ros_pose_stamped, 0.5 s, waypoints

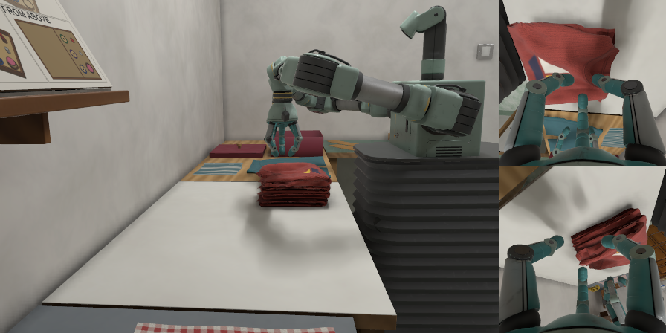R 469 -171 137, 2 40 -92, -50 80 34, 65, tips 0 -41 147, 35 20 146, -35 20 146. L 462 6 157, -1 0 -100, 83 55 0, 32, tips 0 25 146, 21 -12 146, -20 -12 146. Base. Camera 494 1299 368, 5 -98 -20, -100 -5 -2
right_pose: {position: {x: 0.4691, y: -0.1706, z: 0.1366}, orientation: {x: -0.251, y: 0.946, z: 0.195, w: 0.063}}
right_gripper: {position: 0.0654}
right_thumb: {thumb_x: 0.0000, thumb_y: -0.0408, thumb_z: 0.1466}
right_index: {index_x: 0.0352, index_y: 0.0204, index_z: 0.1464}
right_middle: {middle_x: -0.0352, middle_y: 0.0204, middle_z: 0.1463}
left_pose: {position: {x: 0.4624, y: 0.0064, z: 0.1567}, orientation: {x: -0.473, y: -0.881, z: 0.000, w: 0.003}}
left_gripper: {position: 0.0322}
left_thumb: {thumb_x: 0.0000, thumb_y: 0.0248, thumb_z: 0.1465}
left_index: {index_x: 0.0206, index_y: -0.0119, index_z: 0.1460}
left_middle: {middle_x: -0.0205, middle_y: -0.0119, middle_z: 0.1461}
base: {forward: 0.0000, left: 0.0000, turn_left: 0.000}

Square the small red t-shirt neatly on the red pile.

right_pose: {position: {x: 0.4638, y: -0.1855, z: 0.1349}, orientation: {x: -0.017, y: 0.997, z: 0.072, w: 0.005}}
right_gripper: {position: 0.0660}
right_thumb: {thumb_x: 0.0000, thumb_y: -0.0401, thumb_z: 0.1466}
right_index: {index_x: 0.0345, index_y: 0.0199, index_z: 0.1464}
right_middle: {middle_x: -0.0349, middle_y: 0.0201, middle_z: 0.1463}
left_pose: {position: {x: 0.4871, y: -0.0527, z: 0.1325}, orientation: {x: -0.454, y: -0.891, z: 0.000, w: 0.000}}
left_gripper: {position: 0.0337}
left_thumb: {thumb_x: 0.0000, thumb_y: 0.0251, thumb_z: 0.1464}
left_index: {index_x: 0.0215, index_y: -0.0124, index_z: 0.1461}
left_middle: {middle_x: -0.0213, middle_y: -0.0125, middle_z: 0.1464}
base: {forward: 0.0001, left: 0.0000, turn_left: 0.000}
